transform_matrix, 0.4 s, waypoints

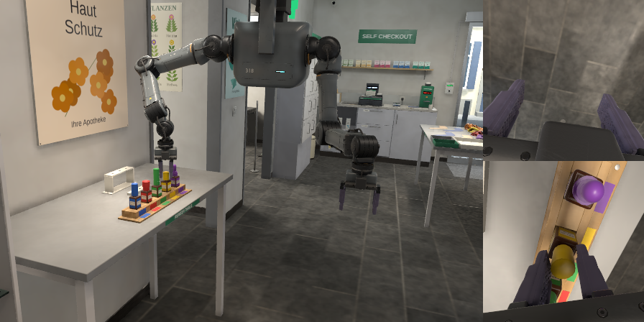R 242 -396 988, 0 0 -100, -41 91 0, 33. L 465 420 1026, 0 0 -100, 0 -100 0, 94. Base. Camera 1745 386 1473, -93 -27 -24, -29 96 3
right matrix: -0.912 -0.411 0.002 0.242 -0.411 0.912 0.003 -0.396 -0.003 0.002 -1.000 0.988; gripper: 0.033
left matrix: 1.000 0.000 0.000 0.465 0.000 -1.000 0.000 0.420 0.000 0.000 -1.000 1.026; gripper: 0.094
base: 0.000 0.000 0.000

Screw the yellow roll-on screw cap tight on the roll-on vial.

right matrix: -0.227 -0.974 -0.001 0.242 -0.974 0.227 0.004 -0.396 -0.003 0.002 -1.000 0.988
